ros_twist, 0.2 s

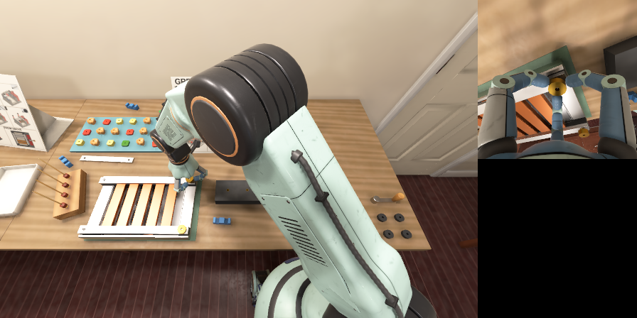R 361 389 46, -1 0 -100, -81 -59 0, 29, tips 0 -22 133, 20 11 133, -20 11 132. Base. Head 0 57. Camera 38 210 696, 54 0 -84, 0 -100 0

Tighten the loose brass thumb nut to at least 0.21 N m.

twist: {linear: {x: 0.000, y: 0.000, z: 0.000}, angular: {x: 0.00, y: 0.00, z: 0.00}}
gripper: {position: 0.022}
thumb: {thumb_x: 0.000, thumb_y: 0.011, thumb_z: 0.000}
index: {index_x: -0.018, index_y: -0.006, index_z: 0.000}
middle: {middle_x: 0.015, middle_y: -0.008, middle_z: 0.000}
cmd_vel: {linear: {x: 0.000, y: 0.000}, angular: {z: 0.00}}
head: {pan: 0.00, tilt: 0.00}
